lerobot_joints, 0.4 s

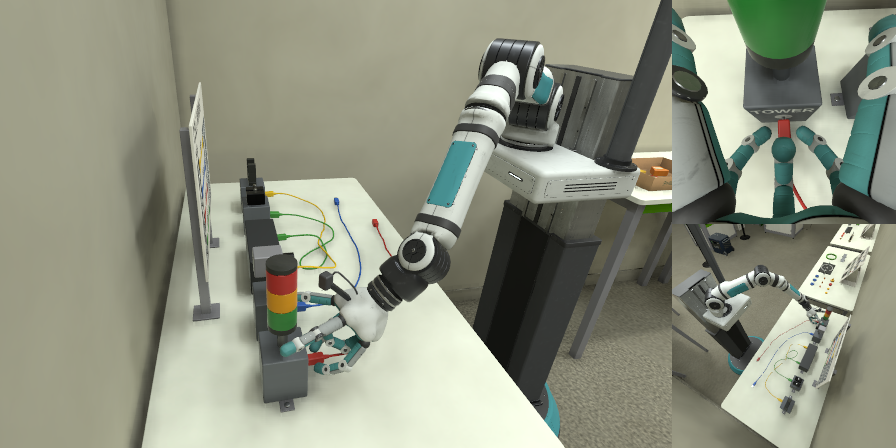R joints -42 65 72 103 -29 74, 714 422 59, 70 -2 -72, -60 -56 -57, 97, tips 0 -125 123, 111 -36 130, 15 19 146, 12 -17 93, -24 -7 146. Torso joints 795. Base. Camera 838 958 597, -23 -86 -46, -97 24 5
{"j1.pos": -41.6, "j2.pos": 65.4, "j3.pos": 72.1, "j4.pos": 102.9, "j5.pos": -29.3, "j6.pos": 74.0, "grip.pos": 61, "thumb_x.pos": 0.0, "thumb_y.pos": -124.6, "thumb_z.pos": 123.0, "index_x.pos": 111.5, "index_y.pos": -36.5, "index_z.pos": 129.7, "middle_x.pos": 14.6, "middle_y.pos": 19.5, "middle_z.pos": 146.3, "ring_x.pos": 12.1, "ring_y.pos": -17.1, "ring_z.pos": 93.1, "little_x.pos": -23.7, "little_y.pos": -7.3, "little_z.pos": 146.3, "t1.pos": 794.9, "forward.pos": 0.0, "left.pos": 0.0, "turn_left.pos": 0.0}

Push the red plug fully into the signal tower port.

{"j1.pos": -42.5, "j2.pos": 64.2, "j3.pos": 76.3, "j4.pos": 96.6, "j5.pos": -28.7, "j6.pos": 80.1, "grip.pos": 61, "thumb_x.pos": 0.0, "thumb_y.pos": -124.4, "thumb_z.pos": 122.6, "index_x.pos": 111.7, "index_y.pos": -36.6, "index_z.pos": 129.5, "middle_x.pos": 14.8, "middle_y.pos": 19.5, "middle_z.pos": 146.2, "ring_x.pos": 11.8, "ring_y.pos": -16.6, "ring_z.pos": 93.5, "little_x.pos": -24.2, "little_y.pos": -7.2, "little_z.pos": 146.2, "t1.pos": 794.9, "forward.pos": 0.1, "left.pos": 0.0, "turn_left.pos": 0.0}
